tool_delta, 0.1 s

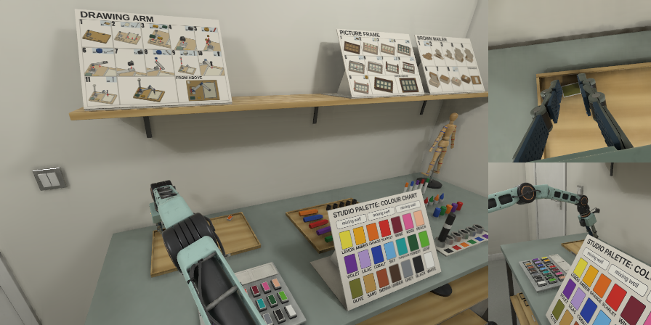R -341 628 756, -21 90 39, 88 0 48, 29. Base. Camera 667, 0 39 92, 100 0 0

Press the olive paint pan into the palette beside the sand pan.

R503501488500500500490
